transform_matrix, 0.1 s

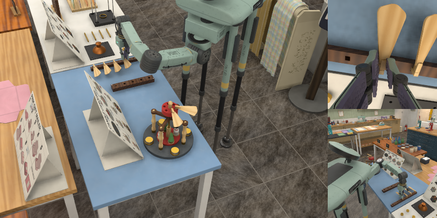R 391 -407 59, -2 -5 -100, 93 -36 0, 12. Base. Camera 1786 846 1430, -59 -41 -70, -58 81 2
matrix: 0.362 0.932 -0.018 0.391 0.931 -0.362 -0.046 -0.407 -0.049 0.000 -0.999 0.059; gripper: 0.012
base: 0.000 0.000 0.000

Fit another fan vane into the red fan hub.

matrix: 0.353 0.935 -0.017 0.392 0.934 -0.354 -0.046 -0.405 -0.049 0.000 -0.999 0.073; gripper: 0.008
